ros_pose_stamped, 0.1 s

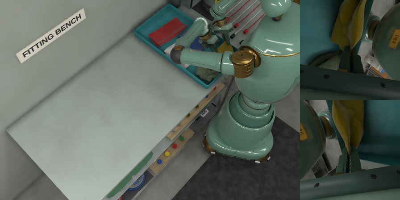R 343 -73 853, -63 13 -77, 77 -1 -63, 4. L 344 40 854, -63 -11 -77, -78 1 63, 4. Base. Camera -154 1151 2330, 33 -36 -87, -73 -68 1
right_pose: {position: {x: 0.3430, y: -0.0726, z: 0.8527}, orientation: {x: -0.683, y: -0.647, z: 0.195, w: 0.278}}
right_gripper: {position: 0.0043}
left_pose: {position: {x: 0.3445, y: 0.0399, z: 0.8537}, orientation: {x: 0.675, y: -0.656, z: -0.199, w: 0.274}}
left_gripper: {position: 0.0037}
base: {forward: 0.0000, left: 0.0000, turn_left: 0.000}

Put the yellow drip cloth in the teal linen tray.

right_pose: {position: {x: 0.3586, y: -0.0726, z: 0.8434}, orientation: {x: -0.688, y: -0.652, z: 0.181, w: 0.263}}
right_gripper: {position: 0.0057}
left_pose: {position: {x: 0.3607, y: 0.0393, z: 0.8451}, orientation: {x: 0.680, y: -0.660, z: -0.185, w: 0.260}}
left_gripper: {position: 0.0052}
